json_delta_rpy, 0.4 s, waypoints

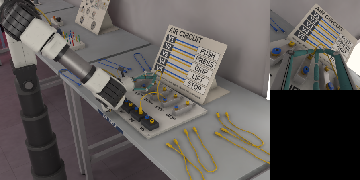R 610 30 71, 97 19 -13, 21 -97 11, 6, tips 0 -12 198, 9 6 199, 2 6 196. Base. Camera -86 -1457 902, 32 82 -48, 91 -40 -7

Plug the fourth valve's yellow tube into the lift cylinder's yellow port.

{"arm": {"position": {"x": -1.7, "y": -3.4, "z": -15.4}, "rotation": {"roll": -0.7, "pitch": 1.1, "yaw": -0.1}, "grip": 0.14, "thumb": {"thumb_x": 0.0, "thumb_y": 15.4, "thumb_z": -4.4}, "index": {"index_x": -18.9, "index_y": -11.3, "index_z": -8.7}, "middle": {"middle_x": 8.3, "middle_y": -11.9, "middle_z": -5.0}}, "base": {"forward": 0.0, "left": -0.1, "turn_left": 0.0}}
